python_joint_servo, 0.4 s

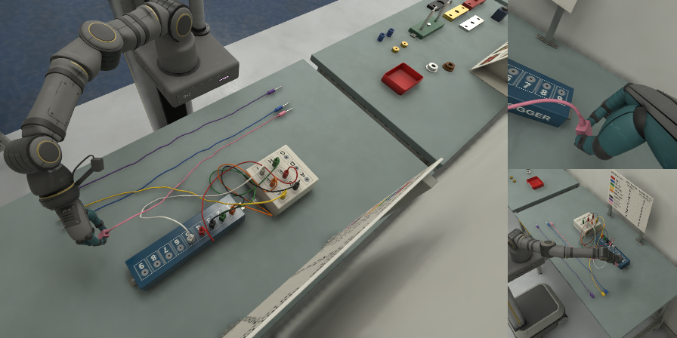R joints 74 74 68 39 -42 55 -20, 507 -451 126, 8 14 -99, 93 -37 3, 6, tips 13 27 104, 13 52 105, 5 38 53. Torso joints 579. Base. Camera 804 -329 747, -33 36 -87, 62 78 10
arm.servo_j([1.285, 1.298, 1.184, 0.686, -0.734, 0.954, -0.352])
arm.gripper.move(0.006)
arm.move_thumb(0.013, 0.027, 0.104)
arm.move_index(0.013, 0.052, 0.105)
arm.move_middle(0.005, 0.038, 0.053)
torso.move(0.579)
base.move(0.000, 0.000, 0.000)

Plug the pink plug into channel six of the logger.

arm.servo_j([1.249, 1.327, 1.210, 0.671, -0.633, 0.939, -0.122])
arm.gripper.move(0.000)
arm.move_thumb(0.014, 0.034, 0.102)
arm.move_index(0.014, 0.045, 0.103)
arm.move_middle(0.005, 0.037, 0.053)
